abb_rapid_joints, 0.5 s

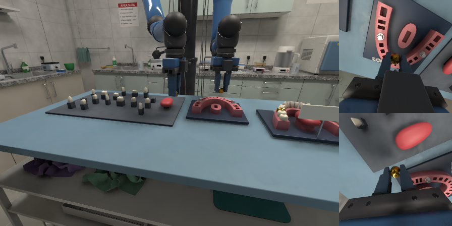R joints -27 40 52 0 -91 -48, 593 51 997, 0 0 -100, -97 25 0, 24. L joints 2 11 97 0 -108 11, 500 227 997, 0 -1 -100, 22 -98 1, 24. Torso joints 842. Base. Camera 1162 164 1151, -90 -21 -38, -23 97 0
T_ROB_R: MoveAbsJ [-27.5,39.5,51.9,-0.1,-91.2,-47.8], vmax, fine, tool0;
T_ROB_R: g_MoveTo 23.6;
T_ROB_L: MoveAbsJ [1.7,11.2,96.7,0.4,-108.0,11.0], vmax, fine, tool0;
T_ROB_L: g_MoveTo 23.6;
Set_torso [842.2];
Set_base [0.0,0.0,0.0];

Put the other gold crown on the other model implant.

T_ROB_R: MoveAbsJ [-38.3,37.8,54.9,0.1,-92.7,-37.0], vmax, fine, tool0;
T_ROB_R: g_MoveTo 0.6;
T_ROB_L: MoveAbsJ [9.7,15.1,91.4,0.0,-106.0,5.2], vmax, fine, tool0;
T_ROB_L: g_MoveTo 0.7;
Set_base [-0.1,-0.1,0.0];
